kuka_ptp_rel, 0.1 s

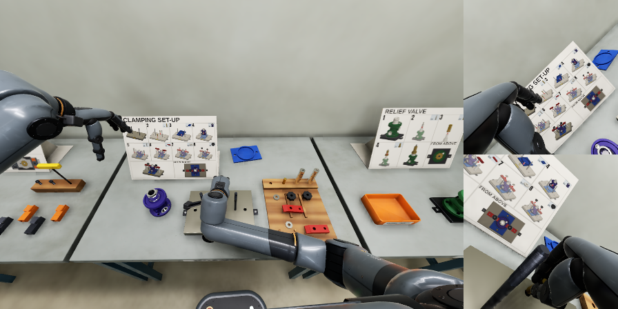R joints 23 18 -67 98 -22 -83 86, 501 23 65, 22 -3 -98, 96 -17 22, 1, tips 17 36 123, 24 51 124, 6 56 125, -13 42 57. L joints 9 78 3 129 71 -74 29, 521 318 346, 0 0 -100, -98 22 0, 96, tips 17 13 122, 29 -106 123, 6 -107 125, -18 -107 121. Torso joints 789. Base. Head -4 47. Camera 130 -5 686, 68 -4 -73, -6 -100 0

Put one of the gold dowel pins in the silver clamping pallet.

R: PTP_REL {A1 -0.04, A2 -0.17, A3 -0.14, A4 -0.18, A5 -0.14, A6 -0.02, A7 0.14}
R: GRIP(0.2)
